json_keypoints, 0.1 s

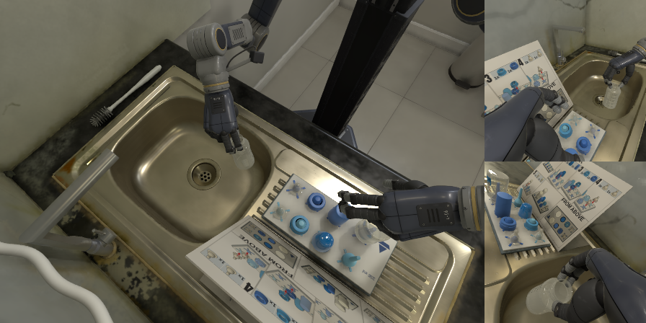R 530 -46 244, -2 23 -97, 73 66 15, 28, tips 15 23 124, 24 67 125, 6 66 125, -10 43 56, -22 42 51. L 502 256 372, -22 -48 -85, -87 49 -5, 76, tips 15 -1 125, 24 -92 125, 6 -93 125, -10 -40 66, -22 -40 59. Base. Camera 748 197 835, -28 -30 -91, -66 75 -4
{"right": {"points": [532.2, -74.1, 360.4, 512.7, -62.5, 240.1, 548.0, -30.5, 247.1], "thumb": [14.6, 23.4, 124.1], "index": [24.1, 67.1, 125.2], "middle": [5.7, 66.1, 125.1], "ring": [-9.7, 43.3, 55.7], "little": [-22.1, 42.1, 50.8]}, "left": {"points": [527.5, 313.5, 474.5, 459.7, 279.6, 369.8, 543.5, 232.9, 374.7], "thumb": [14.6, -1.3, 124.5], "index": [23.6, -92.1, 125.4], "middle": [6.2, -92.7, 125.2], "ring": [-10.1, -40.1, 66.0], "little": [-21.8, -39.5, 59.3]}, "base": [0.0, 0.0, 0.000]}

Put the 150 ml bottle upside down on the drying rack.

{"right": {"points": [531.6, -90.5, 376.7, 516.1, -58.3, 260.9, 541.1, -37.3, 268.3], "thumb": [16.2, 40.4, 120.1], "index": [22.7, 57.6, 122.4], "middle": [5.5, 58.9, 122.6], "ring": [-9.8, 43.5, 55.6], "little": [-21.7, 42.0, 51.0]}, "left": {"points": [533.1, 310.7, 470.4, 460.7, 260.9, 375.5, 548.0, 220.0, 379.4], "thumb": [14.6, -1.4, 124.6], "index": [23.7, -92.2, 125.4], "middle": [6.1, -93.1, 125.0], "ring": [-10.1, -40.1, 65.7], "little": [-21.7, -39.7, 59.3]}, "base": [-0.1, -0.1, 0.000]}
